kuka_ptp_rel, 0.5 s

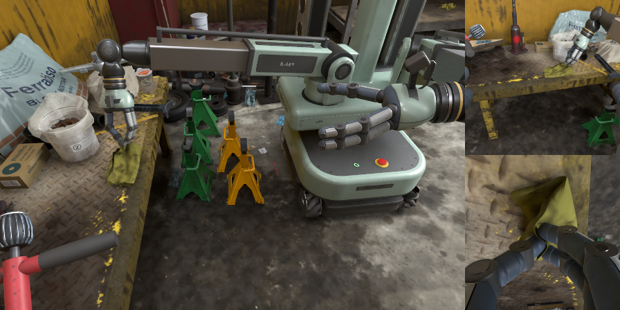R joints 81 100 259 25 -93 -158, 261 -841 514, 44 -4 -90, 17 98 4, 0, tips 0 -6 147, 12 4 148, -12 6 148. L joints -29 106 244 77 -81 19, 540 -370 759, -27 -95 -18, -96 28 0, 126, tips 0 75 145, 12 -74 147, -12 -74 147. Torso joints 106. Camera 916 -546 1024, -73 3 -68, 8 100 -4

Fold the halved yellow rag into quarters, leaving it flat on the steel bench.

R: PTP_REL {A1 0.26, A2 1.00, A3 -8.6, A4 0.72, A5 -2.74, A6 0.72}
